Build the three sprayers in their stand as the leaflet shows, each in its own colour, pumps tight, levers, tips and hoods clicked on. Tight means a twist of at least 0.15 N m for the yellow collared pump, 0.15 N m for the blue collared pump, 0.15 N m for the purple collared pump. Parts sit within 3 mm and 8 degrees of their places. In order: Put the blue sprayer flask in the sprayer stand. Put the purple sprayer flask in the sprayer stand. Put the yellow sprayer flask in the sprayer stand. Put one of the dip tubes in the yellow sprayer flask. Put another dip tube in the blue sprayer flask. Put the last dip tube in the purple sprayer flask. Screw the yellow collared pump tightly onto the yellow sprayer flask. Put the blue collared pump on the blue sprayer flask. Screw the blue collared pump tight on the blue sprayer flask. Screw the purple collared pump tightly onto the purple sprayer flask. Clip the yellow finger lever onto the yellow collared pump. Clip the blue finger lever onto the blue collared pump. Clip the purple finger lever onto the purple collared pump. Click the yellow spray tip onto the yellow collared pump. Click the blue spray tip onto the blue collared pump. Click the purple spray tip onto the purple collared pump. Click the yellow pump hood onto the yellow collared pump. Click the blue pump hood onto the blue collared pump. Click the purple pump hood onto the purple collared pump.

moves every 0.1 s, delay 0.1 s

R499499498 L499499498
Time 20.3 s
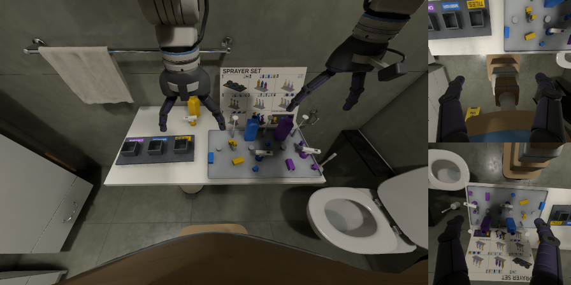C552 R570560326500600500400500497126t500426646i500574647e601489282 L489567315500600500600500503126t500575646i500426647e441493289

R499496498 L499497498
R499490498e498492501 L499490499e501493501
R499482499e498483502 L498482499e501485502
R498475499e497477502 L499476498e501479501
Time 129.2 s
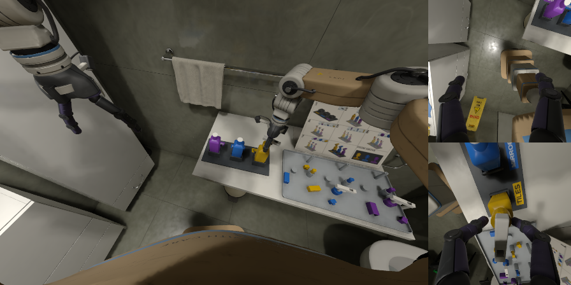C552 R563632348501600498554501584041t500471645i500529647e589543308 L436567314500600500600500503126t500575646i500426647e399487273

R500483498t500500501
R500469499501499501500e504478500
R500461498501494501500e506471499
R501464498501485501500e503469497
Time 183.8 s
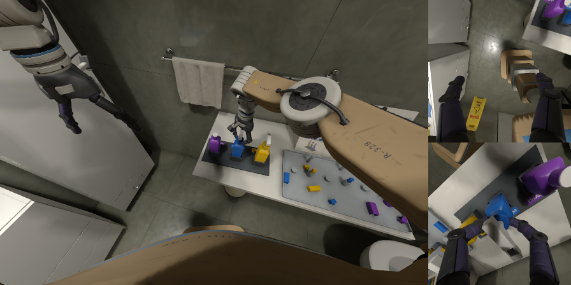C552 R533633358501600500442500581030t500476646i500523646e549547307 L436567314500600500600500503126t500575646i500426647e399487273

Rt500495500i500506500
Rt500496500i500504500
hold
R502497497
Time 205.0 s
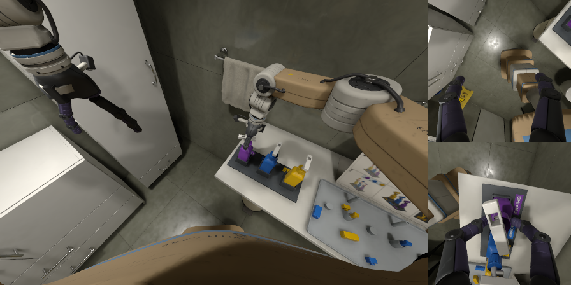C552 R541632352498600501547500588038t500472646i500527646e573547310 L436567314500600500600500503126t500575646i500426647e399487273

R501496497i500501500
R501483498e499486502
R501469498500499499500e497474503
R501461498499494498500t500499500e493468502
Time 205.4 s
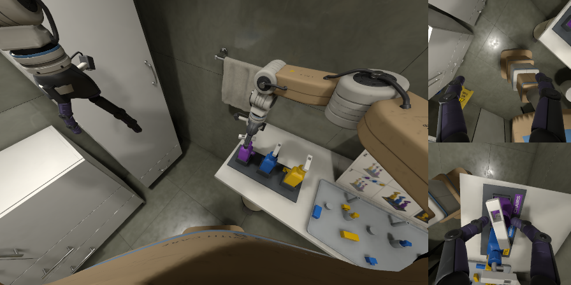C552 R541628352498600501547500588040t500472646i500528646e574545310 L436567314500600500600500503126t500575646i500426647e399487273

R500463498499485498500i500501500e490467499
R501476498499468499500t500499500e491472498
R501490498499451499500t500499500
R501497498500442500500
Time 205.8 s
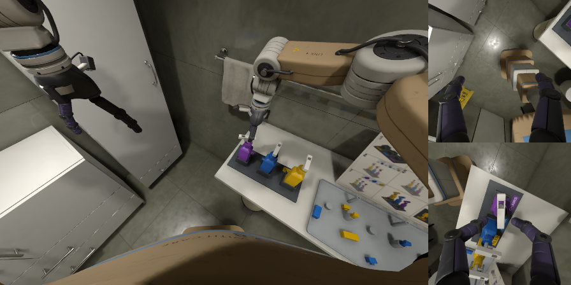C552 R541616352500600500515500599041t500471646i500529646e573531310 L436567314500600500600500503126t500575646i500426647e399487273

R501498498500440500500
R501498498500442500500
R501498498500440500500
R501499498500441500500
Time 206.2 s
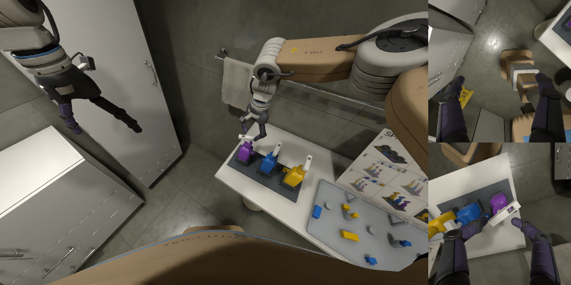C552 R541616352501600500434500575042t500470646i500529646e571526309 L436567314500600500600500503126t500575646i500426647e399487273

R501498498500439500500
R501498498500440501500e496499500
R501498498500440501500
R501499498500441500500e497504501
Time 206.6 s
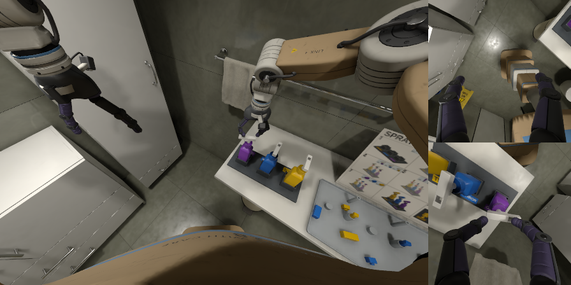C552 R541616351500600500400500497042t500470646i500529646e571523309 L436567314500600500600500503126t500575646i500426647e399487273

R501498498500441500500
R501499498500441500500e498505501
R501498498501441500500
R501499498500441500500e498502500
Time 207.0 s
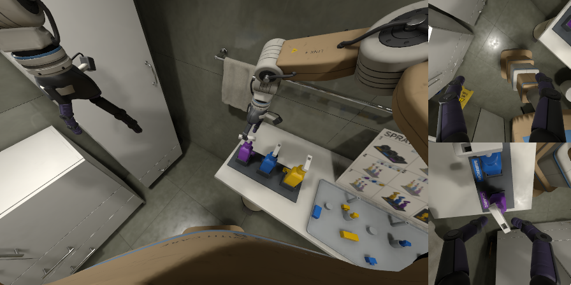C552 R541616351500600500439500421042t500470646i500529646e571523309 L436568314500600500600500503126t500575646i500426647e399487273

R500498499500441500500
R501499498500441500500e497501500
R501498498500440500500e498504501
R501499499500440501500e499505501
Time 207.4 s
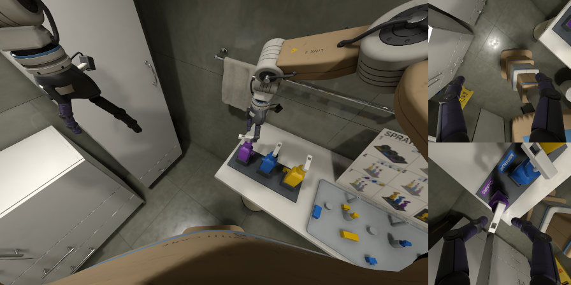C552 R541616351500600500521500402042t500470646i500529646e570522309 L436567314500600500600500503126t500575646i500426647e399487273

R501499499500440501500e499502500
R501498498501440500500e498501500
R501498498501441500500e497500500
R501499498500441500500e497501500
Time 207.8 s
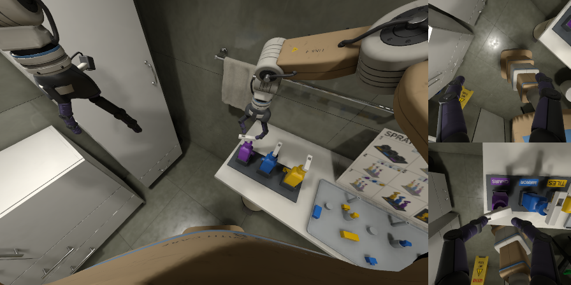C552 R541615351500600500588500453042t500470646i500529646e571523309 L436567314500600500600500503126t500575646i500426647e399487273

R501499498500440500500e495504501
R501499498500439500500e497504501
R501499499500442500500
R501498498500447500500
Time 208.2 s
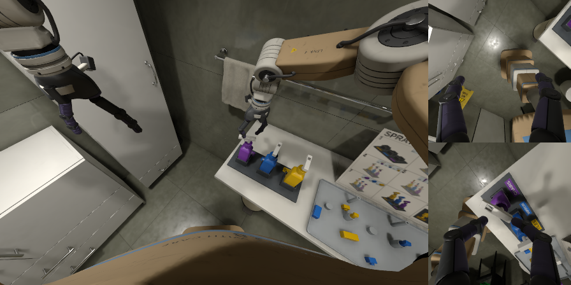C552 R541616351500600500592500538042t500470646i500529646e570523309 L436567314500600500600500503126t500575646i500426647e399488273

R501498498500454501500
R501498498500473501500
R501499498500490500500
hold
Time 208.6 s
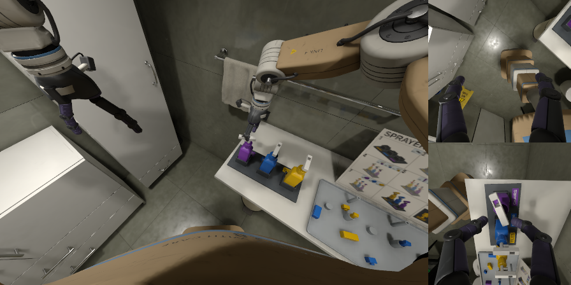C552 R541616351500600499559500581042t500470646i500529646e569520308 L436568314500600500600500503126t500575646i500426647e399488273

hold
R501508499
R502517499
R502526498
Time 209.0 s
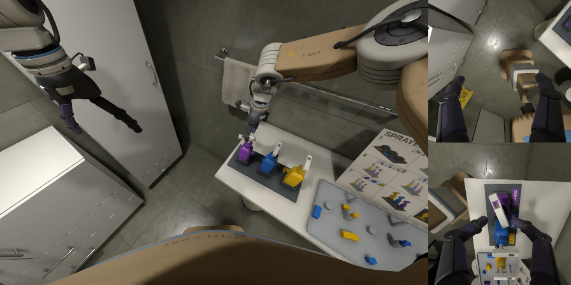C552 R541618352500600499559500581042t500470646i500529646e569521308 L436568314500600500600500503126t500575646i500426647e399488273

R502530498
R501528498
R501522498t500504500i500496500
R501511499
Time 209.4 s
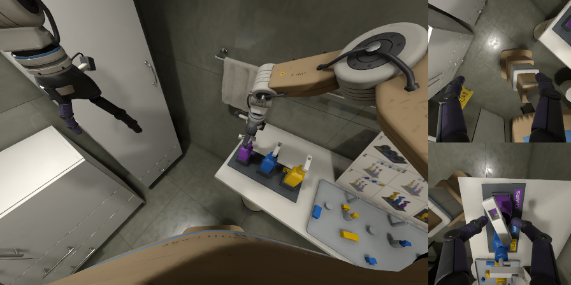C552 R542630351500600499559500581042t500470646i500529646e567530310 L436568314500600500600500503126t500575646i500426647e399488273

R501503498t500504500i500496500
Rt500504500i500496500
Rt500504500i500496500
Rt500499500i500500501
Rt500509497i500484495
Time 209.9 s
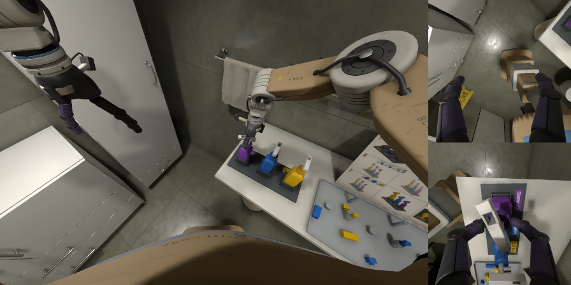C552 R542632351500600499559500581033t500476646i500525647e567532310 L436567314500600500600500503126t500575646i500426647e399488273

Rt500520492i500469487
R501499498500504500500t500528487i500460478
R501499499500524500500i500462480
R501498499500546500500t500528488i500461480
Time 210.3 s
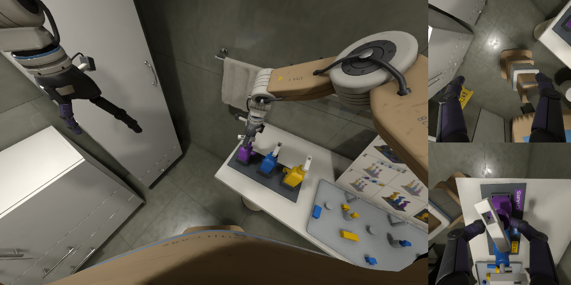C552 R542632351500600499564500577028t500477645i500522646e567532310 L436568314500600500600500503126t500575646i500426647e399487273

R501499498500557500500
R501499498500559500500
R501499498500559500500
R501499498500560500500
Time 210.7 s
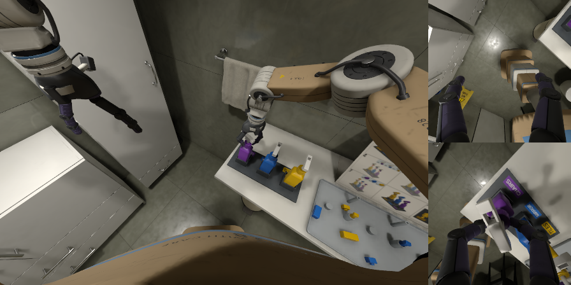C552 R542632352500600499600500505028t500478645i500523646e569536310 L436568314500600500600500503126t500575646i500426647e399487273

R501499498500559499500
R501499498500560499500
R501499498500560500500
R502499497500560500500
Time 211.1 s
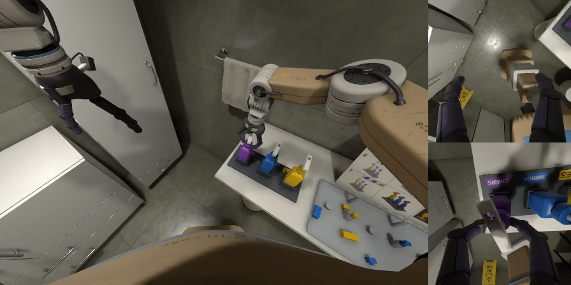C552 R542632352500600500568500427028t500478645i500523646e570541310 L436568314500600500600500503126t500575646i500426647e399487273

R502499497500560500500e498503501
R501499497499560500500e496498499
R501498497499560500500e495498501
R500498498499560500500
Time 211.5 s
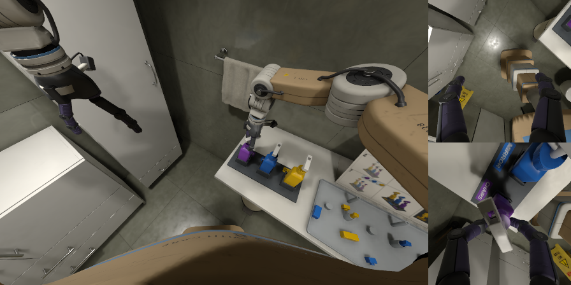C552 R542633351499600500488500401028t500478645i500523646e572543310 L436567314500600500600500503126t500575646i500426647e398487273

R501498498500561500500e495502501
R501499497499560500500e495499500
R501499497499560500500e495499500
R500499497500560500500e496502500
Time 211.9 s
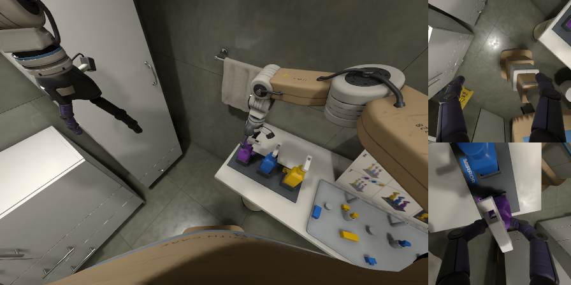C552 R542633352500600500416500446028t500478645i500523646e571542310 L436567314500600500600500503126t500575646i500426647e398487273

R500499498500560500500e495501500
R501499498500560500500
R501498498500561500500e496502499
R501499498500561500500i500460478e495499499
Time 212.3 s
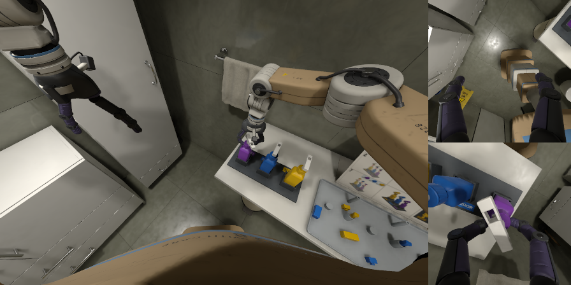C552 R542632351501600500405501532028t500478645i500523646e571543310 L436567314500600500600500503126t500575646i500426647e399487273

R501499498500559501500e497499501
R501498498500559501500e498501500
R501498498500559500500e496502499
R501499498500559500500e496503500
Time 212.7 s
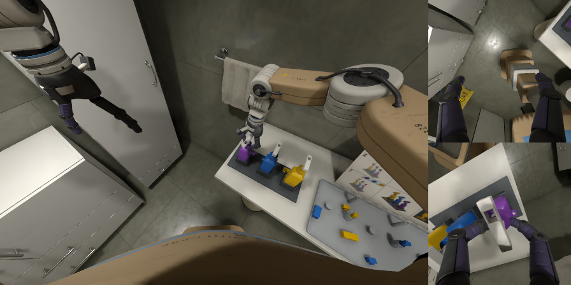C552 R542633352500600500463500593028t500478645i500523646e571543310 L436567314500600500600500503126t500575646i500426647e399487273

R501499498500560500500
R501499497500556500500t500520492i500468486
R501499497500536500500t500507498i500488497
Rt500499500i500501500
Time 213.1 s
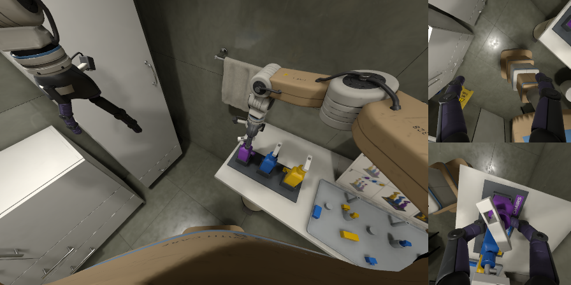C552 R542633351500600500543500590028t500478645i500523646e571545310 L436567314500600500600500503126t500575646i500426647e399487273

Rt500497500i500503500
Rt500496500i500504500
hold
R501498498500500500500
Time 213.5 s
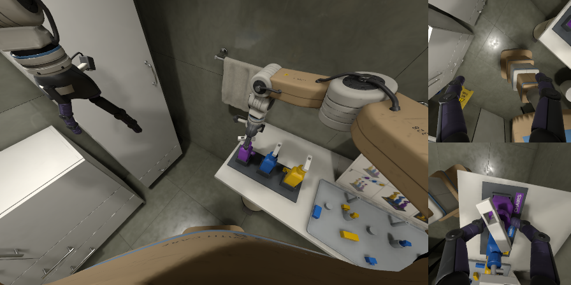C552 R542633351500600500547500588036t500474645i500527647e571546310 L436567314500600500600500503126t500575646i500426647e399487273

hold
R501496498
R501484498
R501470498500499500500e501478501
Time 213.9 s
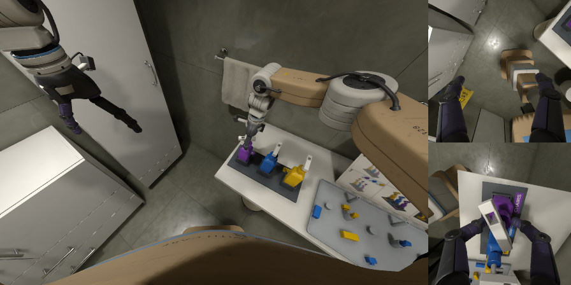C552 R542632351500600500547500588038t500473645i500528647e570545310 L436567314500600500600500503126t500575646i500426647e399487273

R501463498500494500500t500499500i500501500e501470501
R501464497500485500500t500498500e500469499
R501477497499467500500e497477499
R501490498499451500500t500498501i500501500e495486499
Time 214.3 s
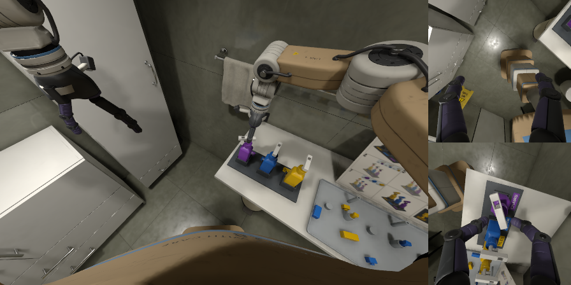C552 R542618352500600500531500595040t500472645i500529647e573534310 L436567314500600500600500503126t500575646i500426647e399487273

R501498498500444500500e495492499
R501498498500443500500
R501498498500442500500
R501498498500441500500
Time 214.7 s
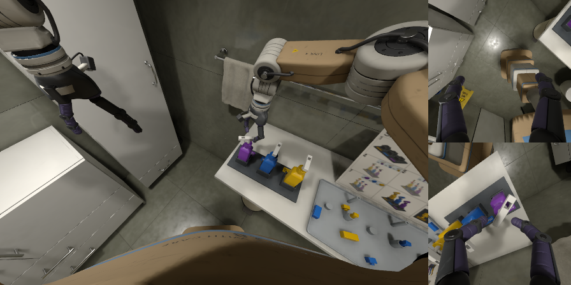C552 R542617351501600500452500588042t500470646i500529647e572529310 L436567314500600500600500503126t500575646i500426647e399487273

R501498498500441501500
R501498498500441501500
R501498498500442500500
R501498498500442500500e496500500
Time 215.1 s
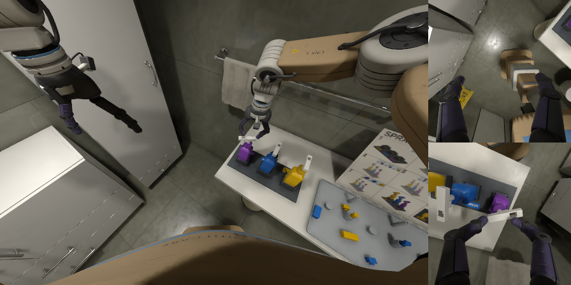C552 R542616351500600500402500521042t500470646i500529647e572525309 L436567314500600500600500503126t500575646i500426647e399487273

R500498499500441500500
R501499499500442500500e498502500
R501498498501447500500e498504501
R501499498500454500500
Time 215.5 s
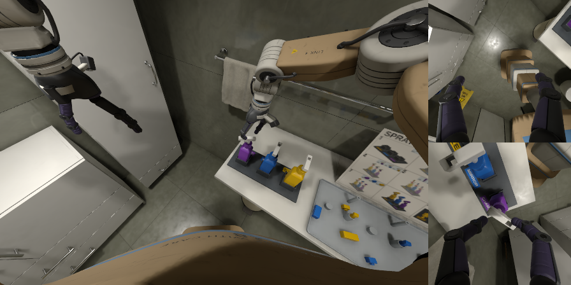C552 R542616351500600500420500440042t500470646i500529647e571523309 L436567314500600500600500503126t500575646i500426647e399487273

R501499498500472500500
hold
hold
hold
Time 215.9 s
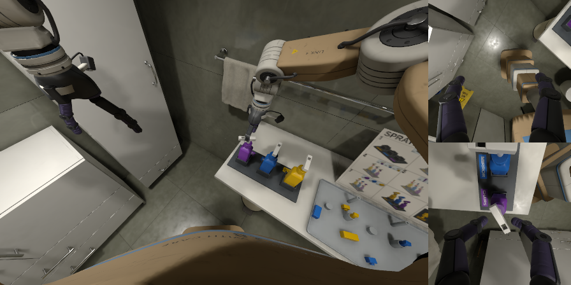C552 R542616351500600500444500417042t500470646i500529647e571523309 L436567314500600500600500503126t500575646i500426647e399487273

R501507498
R501517498
R501526499
R500530499e497530505
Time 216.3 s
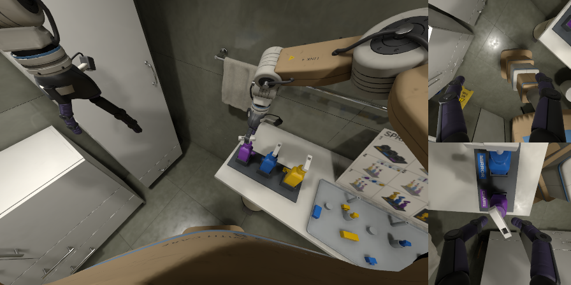C552 R542621351500600500444500417042t500470646i500529647e571526309 L436567314500600500600500503126t500575646i500426647e399487273

R501528498
R502521498t500505500i500495500
R501511498
Rt500505500i500495500
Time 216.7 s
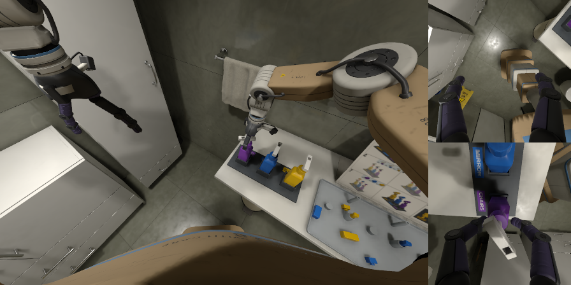C552 R542632351500600500444500417038t500473646i500527647e570536310 L436567314500600500600500503126t500575646i500426647e399487273

Rt500505500i500495500
Rt500501500i500495500
Rt500506498i500492498
Rt500517494i500476491
Rt500527488i500463481
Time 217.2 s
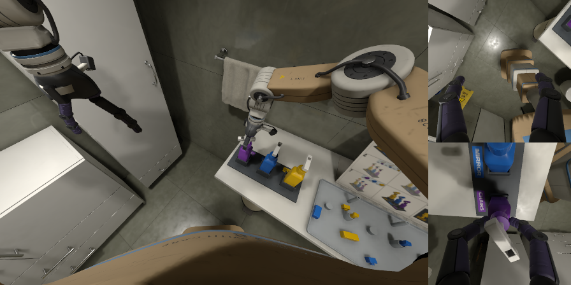C552 R542633351500600500444500417031t500475646i500524647e570536311 L436567314500600500600500503126t500575646i500426647e399487273

R501499498500503500500t500529486i500460478
R501499498500523500500t500529487i500459478
R501499499500545500500
R501499499500556500500
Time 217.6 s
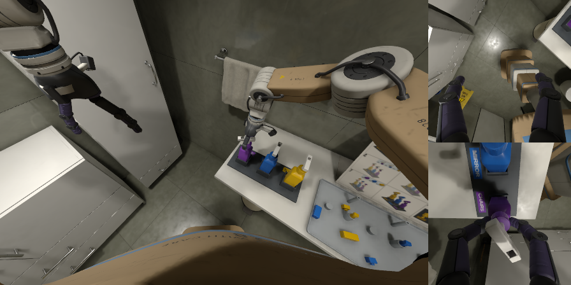C552 R542633351500600500433500425028t500478645i500523646e570537311 L436567314500600500600500503126t500575646i500426647e399487273

R501499498500557500500
R501498498500556500500
R501498498500558500500
R501499497500558500500e497504501
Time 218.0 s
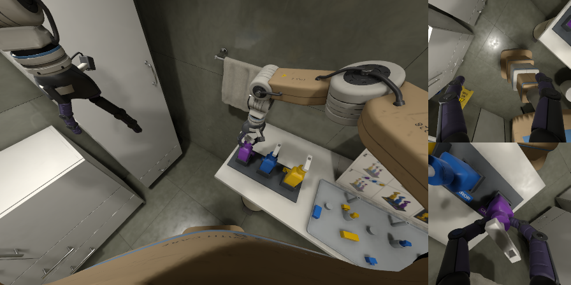C552 R542633352500600500400500498028t500478645i500523646e571542310 L436567314500600500600500503126t500575646i500426647e399487273

R502499497500554499500e495499500
R502499498500534499500
R501499498
R501499498500502500500
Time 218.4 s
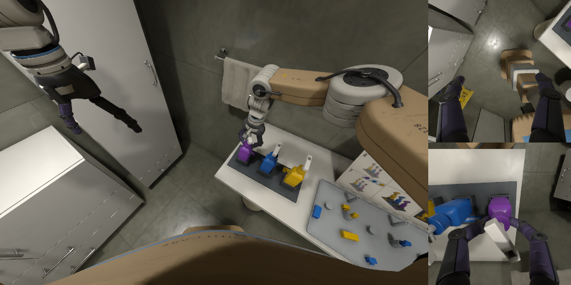C552 R542633352500600500423500564028t500478645i500523646e571543310 L436567314500600500600500503126t500575646i500426647e399487273

R501498497
hold
hold
R501498498500510500500
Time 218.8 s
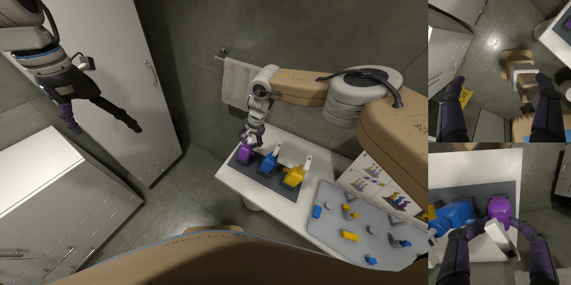C552 R542633351500600500424500566028t500478645i500523646e571543310 L436567314500600500600500503126t500575646i500426647e399487273

R501498498500521500500e495501501
R502499498500526500500
R501499498500526500500e496500499
R501499497499525500500
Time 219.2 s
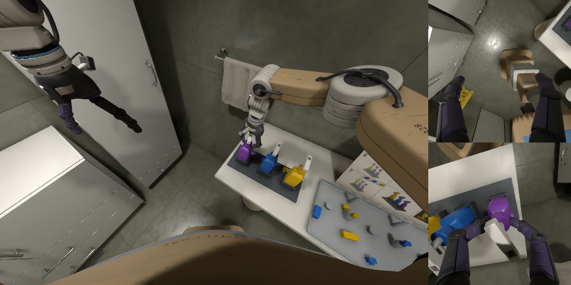C552 R542633352500600501442500581028t500478645i500523646e571544310 L436567314500600500600500503126t500575646i500426647e399487273

R501498497499523500500e494499500
R501499497500515500500
R502499497500506500500
hold
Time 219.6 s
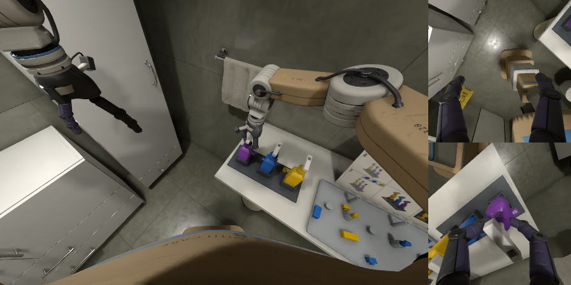C552 R542633351500600500469500595028t500478645i500523646e571543310 L436567314500600500600500503126t500575646i500426647e399487273

hold
R501498498
hold
hold
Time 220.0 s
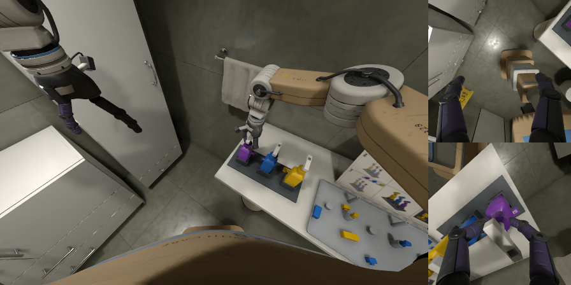C552 R542633351500600500469500595028t500478645i500523646e571543310 L436567314500600500600500503126t500575646i500426647e399487273

R501499497t500527488i500460479
Rt500520492i500470487
Rt500507498i500489497
Rt500499500i500501500
R501500498t500497500i500503500
R501500498t500495500i500504500
Rt500494500i500505500
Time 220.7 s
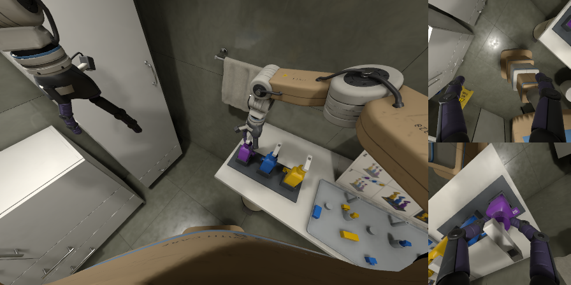C552 R542633351500600500470500595033t500476646i500526647e571543310 L436567314500600500600500503126t500575646i500426647e399487273

hold
Ri500502500
R501496498
R501487498
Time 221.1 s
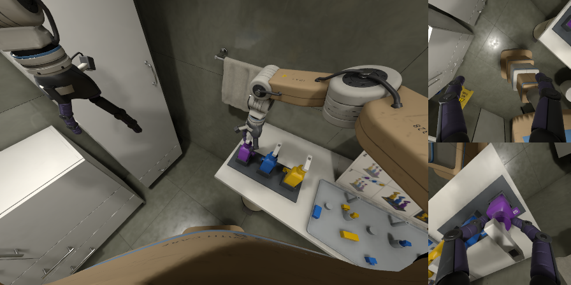C552 R542633351500600500470500595043t500470646i500530647e571543310 L436567314500600500600500503126t500575646i500426647e399487273

R501476498e501483500
R501464498e501471500
R503458498e500464498
R513465500500497499500e503469497
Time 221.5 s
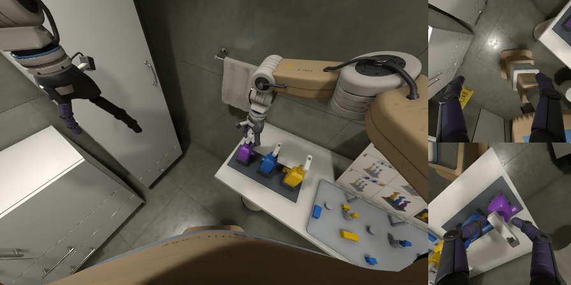C552 R542624352500600500470500595043t500470646i500530647e572536310 L436567314500600500600500503126t500575646i500426647e399487273

R525476503499493500500t500504500i500495500e510480497
R541488506499489500500
R553496506500485500500t500504500i500495500
R558501503500483500500t500504500i500495500
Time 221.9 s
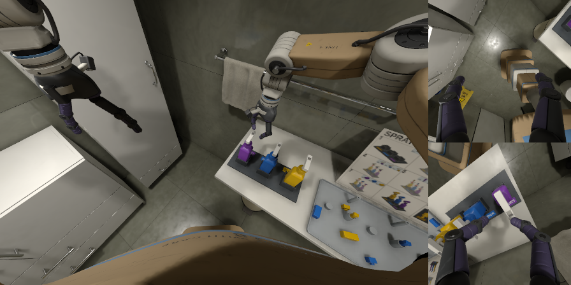C552 R552614354500600500462500592037t500473646i500527647e579526309 L436567314500600500600500503126t500575646i500426647e399487273

R559503499500483500500i500495499
R557513494500483500500t500510497i500485495
R554524489500483500500t500503500i500495499
R552531484500483500500t500509498i500488497e537522489
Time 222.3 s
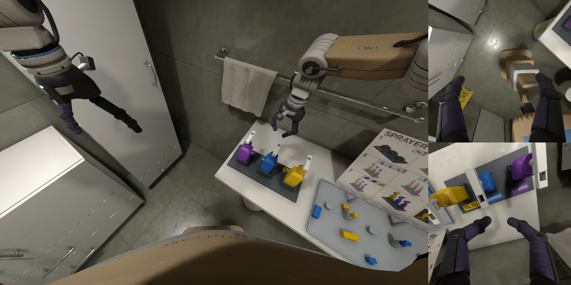C552 R576617354500600500440500580024t500478645i500519645e594526306 L436567314500600500600500503126t500575646i500426647e398487273

R551532480500482500500t500496502i500507503e537525487
R550533474500482499500e537525483
R546532471501482499500e535520480
R545532465501483500500e536519475
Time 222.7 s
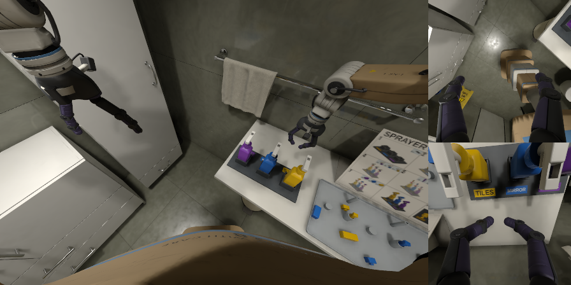C552 R597631346500600500421500562021t500480646i500518646e610535299 L436568314500600500600500503126t500575646i500426647e398488273

R541528464501484500500e532516474
R536527462500485500500e527515475
R531524464500486500500e523514475
R523517471500490500500e517512480
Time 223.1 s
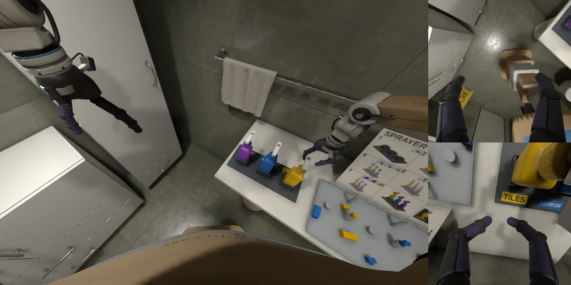C552 R615644331500600500409500541027t500478646i500521647e625542288 L435567314500600500600500503126t500575646i500426647e398488273

R515511479500493499500e510508487
R506504489e503502496
R501500496
hold
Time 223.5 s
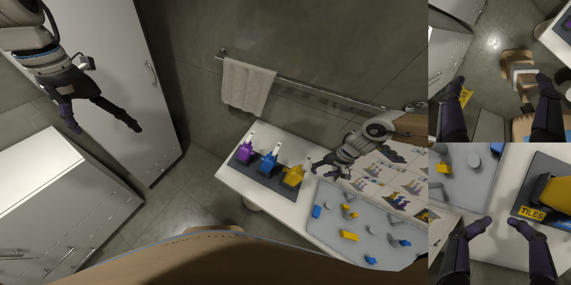C552 R622650322500600500405501530027t500478646i500522647e630545281 L435567314500600500600500503126t500575646i500426647e398488274

hold
hold
hold
R498498499
